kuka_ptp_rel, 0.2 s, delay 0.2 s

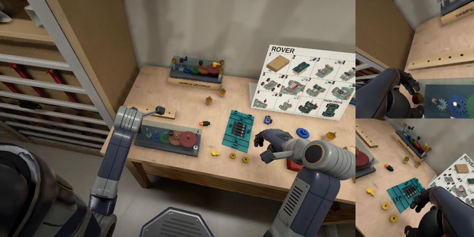R joints -24 3 38 125 16 -94 -24, 398 -219 144, 0 0 -100, 97 26 0, 36, tips 15 21 124, 24 72 126, 6 72 125, -10 40 66, -21 39 59. L joints 69 5 -73 112 -18 -85 36, 435 258 85, -1 0 -100, -82 -57 1, 29, tips 15 -25 124, 24 -69 125, 7 -69 125, -10 -40 65, -22 -40 58. Torso joints 655. Base. Head 12 55. Camera 102 16 685, 56 12 -82, 21 -98 0

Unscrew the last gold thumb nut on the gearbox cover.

R: PTP_REL {A1 0.03, A2 -0.06, A3 0.04, A4 0.06, A5 0.08, A6 0.00, A7 -0.02}
L: PTP_REL {A1 1.51, A2 5.03, A3 4.35, A4 -1.97, A5 19.69, A6 -1.69, A7 -22.56}
L: GRIP(29.5)
